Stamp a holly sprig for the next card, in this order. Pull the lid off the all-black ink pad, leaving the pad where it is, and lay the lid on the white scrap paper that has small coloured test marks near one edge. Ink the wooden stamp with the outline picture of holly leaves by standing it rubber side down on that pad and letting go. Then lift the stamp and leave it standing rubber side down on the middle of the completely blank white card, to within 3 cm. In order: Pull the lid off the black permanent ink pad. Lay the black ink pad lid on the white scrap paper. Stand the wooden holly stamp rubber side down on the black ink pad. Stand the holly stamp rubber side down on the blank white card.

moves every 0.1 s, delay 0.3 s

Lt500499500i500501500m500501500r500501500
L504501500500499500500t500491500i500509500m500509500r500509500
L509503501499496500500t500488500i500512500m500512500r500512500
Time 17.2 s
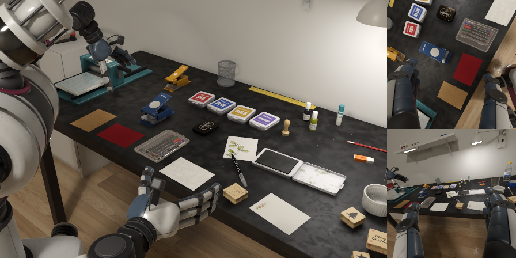C532 R495632407541507591590510459126t500425645i523574647m500574647r477574647e406625308 L438643570542590511471525408126t500576645i523426647m500426647r477426647e352631594

L518506501498492501500t500489500i500511500m500511500r500511500
L528508501497489501500t500491500i500511500m500511500r500511500
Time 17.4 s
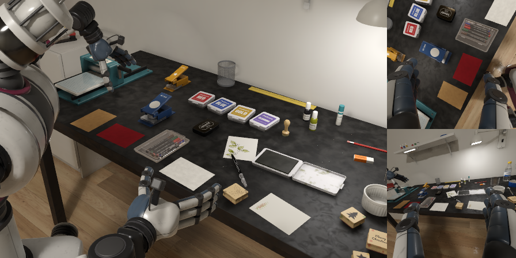C532 R495632407541507591590510459126t500425645i523574647m500574647r477574647e406625308 L438643570542590511471525407126t500575645i523427647m500427647r477427647e352631594

L536508502497486501500t500493500i500511500m500511500r500511500
L539509502496484501500t500494500i500511500m500511500r500511500
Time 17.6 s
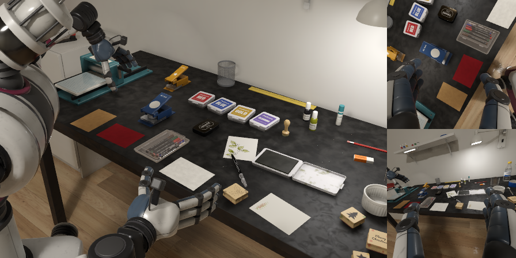C532 R495632407541507591590510459126t500425645i523574647m500574647r477574647e406625308 L441643570541590512475524406113t500567645i523436647m500436647r477436647e353630594

L540511502496482501500t500494500i500504500m500504500r500504500
L540512502496482501500t500493500i500504500m500504500r500504500
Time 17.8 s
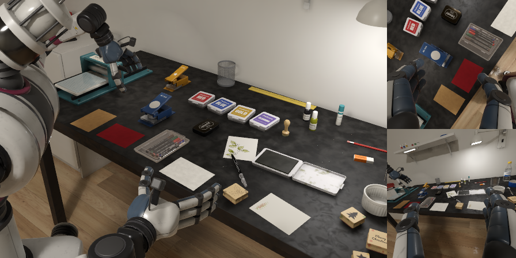C532 R495632407541507591590510459126t500425645i523574647m500574647r477574647e406625308 L448645571539591513483521404104t500562646i523441647m500441647r477441647e359627596

L541512502496482501500t500496500i500500499m500500499r500500499
L542513503496482501500t500494501i500506500m500506500r500506500
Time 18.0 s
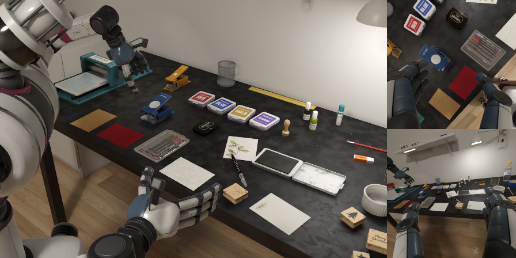C532 R495632407541507591590510459126t500425645i523574647m500574647r477574647e406625308 L456647571536592515495518402093t500559646i523448647m500448647r477448647e368623598

L543513503496482501500t500499499i500501500m500501500r500501500
L544512502496482500500t500497499i500503500m500503500r500503500
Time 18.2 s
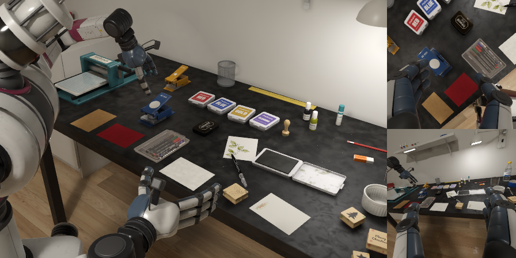C532 R495632407541507591590510459126t500425645i523574647m500574647r477574647e406625308 L464650572533593517508515401090t500556646i523449647m500449647r477449647e377621599

L543512502496482500500t500485499i500507500m500507500r500507500
L542514503496482501500t500498499i500499500m500499500r500499500
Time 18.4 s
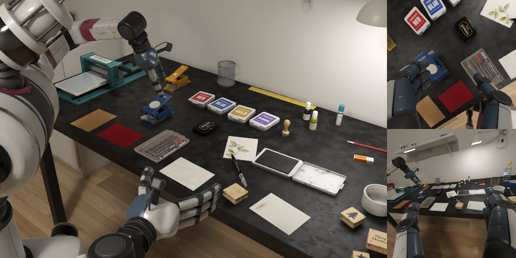C532 R495632407541507591590510459126t500425645i523574647m500574647r477574647e406625308 L473653573529594518521512403085t500554646i523451646m500451646r477451646e386618599

L541517503496482501500
L539521503496482500500e538505487
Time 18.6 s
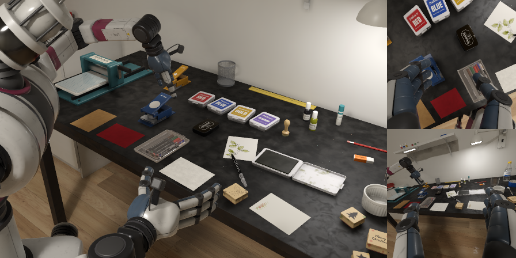C532 R495632407541507591590510459126t500425645i523574647m500574647r477574647e406625308 L483656573526595518534509406083t500553645i523452647m500452647r477452647e396617598

L539525502496484500500e535507486
L539531501496485500500t500502500
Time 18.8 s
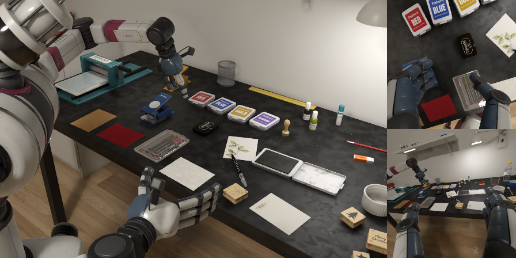C532 R495632407541507591590510459126t500425645i523574647m500574647r477574647e406625308 L492659574522596518546506412075t500547645i523454647m500454647r477454647e405615596

L536535502497486500500
L531538503498487500500
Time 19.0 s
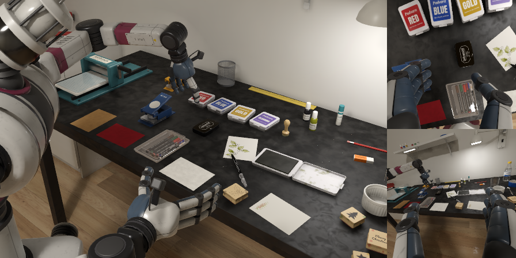C532 R495632407541508591590510459126t500425645i523574647m500574647r477574647e406625308 L500664575519597518557504418081t500550645i523451647m500451647r477451647e413616594

L524534503498489500500
L517526502498492500500
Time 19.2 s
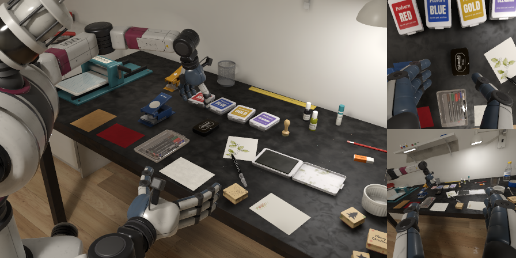C532 R495632407541507591590510459126t500425645i523574647m500574647r477574647e406625308 L508671575516597517566502425082t500551645i523451647m500451647r477451647e421617590

L511515501499496499500
hold
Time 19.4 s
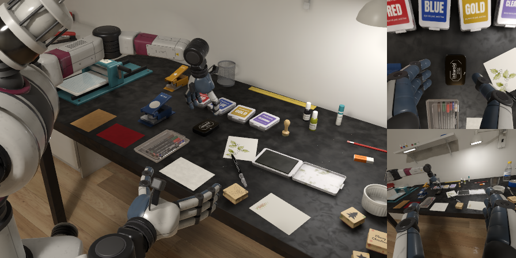C532 R495632407541508591590510459126t500425645i523574647m500574647r477574647e406625308 L514679576514598517573502431083t500551645i523451647m500451647r477451647e428620587

hold
hold
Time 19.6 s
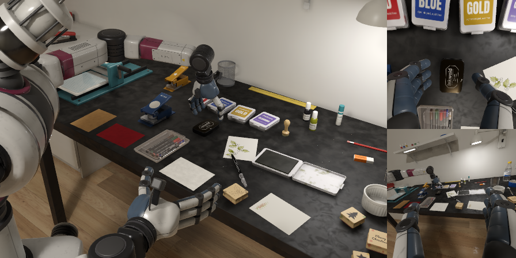C532 R495632407541507591590510459126t500425645i523574647m500574647r477574647e406625308 L517684576512598516576501435083t500551645i523451647m500451647r477451647e432622584

L500501501
L500503501498500502500
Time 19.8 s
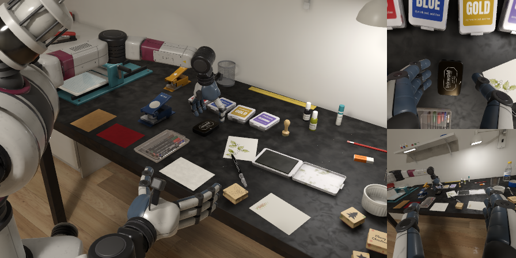C532 R495632407541507591590510459126t500425645i523574647m500574647r477574647e406625308 L518685576513598516576501435083t500551645i523451647m500451647r477451647e433622583

L500506501496500504500
L501509501494500505500
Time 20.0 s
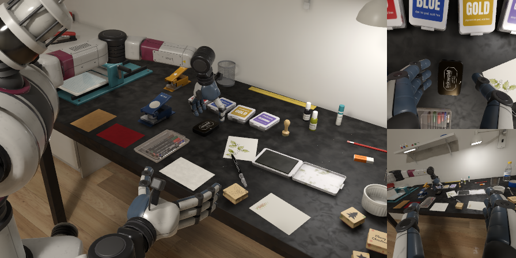C532 R495632407541507591590510459126t500425645i523574647m500574647r477574647e406625308 L518685576513598516576500435083t500551645i523451647m500451647r477451647e432622583

L502511501492500506500
L501512500493500506500
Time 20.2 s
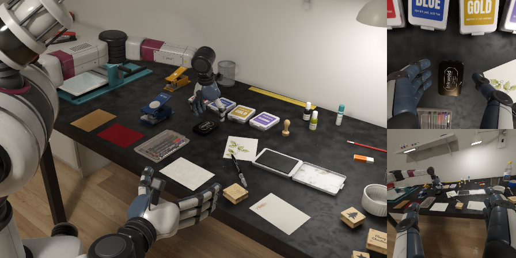C532 R495632407541507591590510459126t500425645i523574647m500574647r477574647e406625308 L518686577511598514576501435083t500551645i523451647m500451647r477451647e433622583

L500512500495500504500
L500512500498500502500
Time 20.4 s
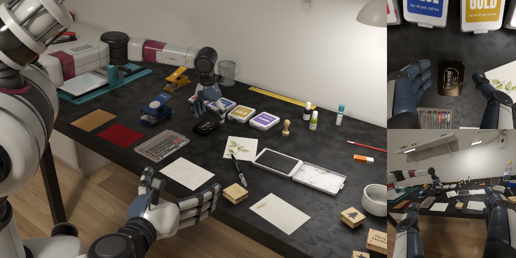C532 R495632407541507591590510459126t500425645i523574647m500574647r477574647e406625308 L518688577507599509576500435083t500551645i523451647m500451647r477451647e434623582

L500511500t500495500i500504500m500504500r500504500
L500507499t500487500i500512500m500512500r500512500
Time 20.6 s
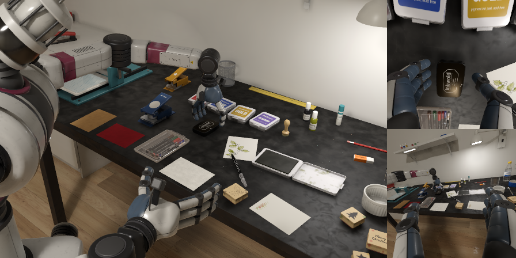C532 R495632407541507591590510459126t500425645i523574647m500574647r477574647e406625308 L518690577503600504576500435083t500551645i523451647m500451647r477451647e437625580

L500504500
L500502500i500512500m500512500r500512500
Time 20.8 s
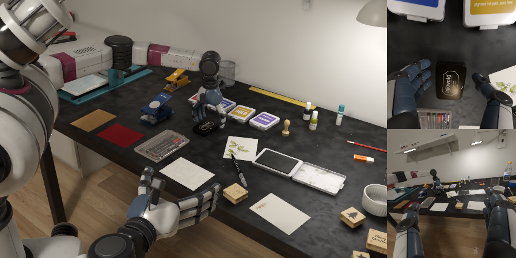C532 R495632407541507591590510459126t500425645i523574647m500574647r477574647e406625308 L518693577502600503576500435083t500551645i523451647m500451647r477451647e438626579

Lt500494500i500505500m500505500r500505500
Lt500499500i500501500m500501500r500501500
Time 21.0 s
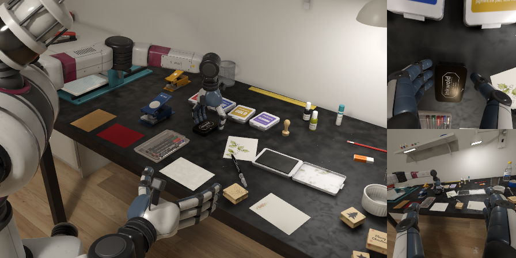C532 R495632407541507591590510459126t500425645i523574647m500574647r477574647e406625308 L518694576502600503576500435071t500545645i523457647m500457647r477457647e438626579

Lt500491499i500502499m500503499r500504499
Lt500484498i500506499m500507499r500507499
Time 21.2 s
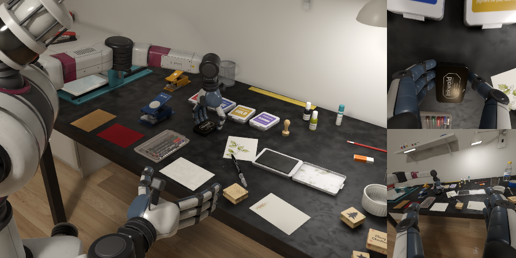C532 R495632407541507591590510459126t500425645i523574647m500574647r477574647e406625308 L518695577502600503576500435062t500541645i523463647m500462647r477461647e438627579

Lt500482497i500507499m500509499r500509499
Lt500481497i500508499m500511499r500512499
L499500500504500497500i500508499m500512498
L498499499508500494500
L497498499510500491500
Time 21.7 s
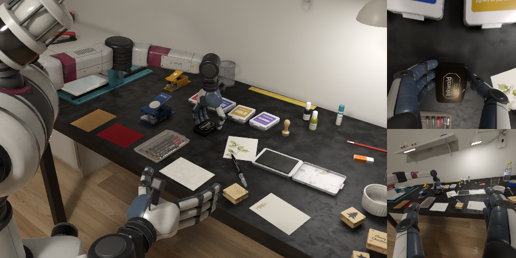C532 R495632407541507591590510459126t500425645i523574647m500574647r477574647e406625308 L518695576502600503576500435059t500539645i523465646m500462647r477461647e438627579

L498499499512500489500
L498499499514500488500
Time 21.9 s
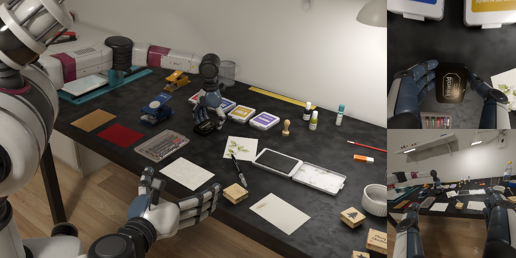C532 R495632407541507591591510459126t500425645i523574647m500574647r477574647e406625308 L518695576504600505576501435059t500539645i523466646m500462647r477462647e437626580

L498499498514500488500e488502509
L498500498514500488500
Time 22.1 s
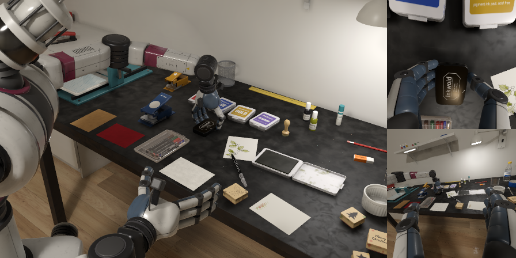C532 R495632407541507591591510459126t500425645i523574647m500574647r477574647e406625308 L518694576510599513576501435059t500539645i523466646m500462646r477462647e434625582

L498500499514500488500
L499501499514501487500
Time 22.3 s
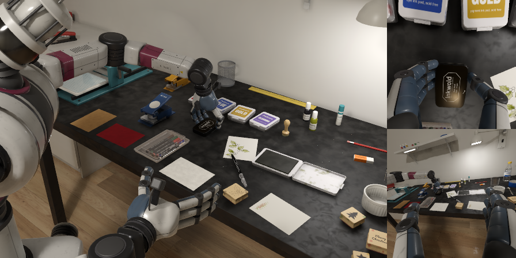C532 R495632407541507591591510459126t500425645i523574647m500574647r477574647e406625308 L517693576518596523576501435059t500539645i523466646m500462646r477462646e431625584

L499502500514500487500
L499502500513500488500
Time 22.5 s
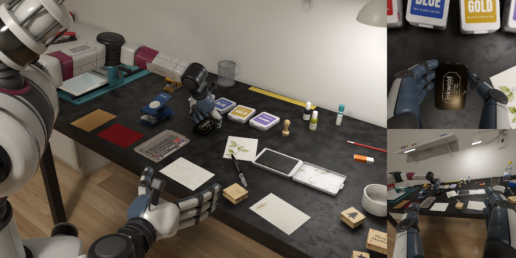C532 R495632407541507591591511459126t500425645i523574647m500574647r477574647e406625308 L517693576526591532576501435059t500539645i523466646m500463646r477462646e429625586

L499502500512500489500i500499500m500514498
L499502500510500491500t500484497i500498501m500513499r500509499
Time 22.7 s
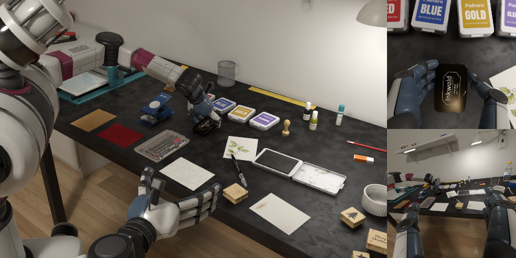C532 R495632407541507591591510459126t500425645i523574647m500574647r477574647e406625308 L517692576534584541576501435059t500539645i523467646m500462646r477463646e428626587

L500502500507500493500t500486497i500500501m500512499
L500502501504500496500t500488498r500507500
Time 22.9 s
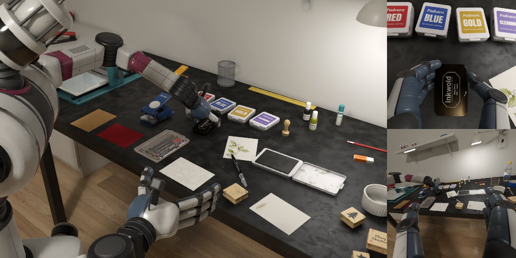C532 R495632407541507591591510459126t500425645i523574647m500574647r477574647e406625308 L517692576541576550576501435059t500538645i523472645m500461646r477463646e427627587

Li500501500
Lt500489499m500512499
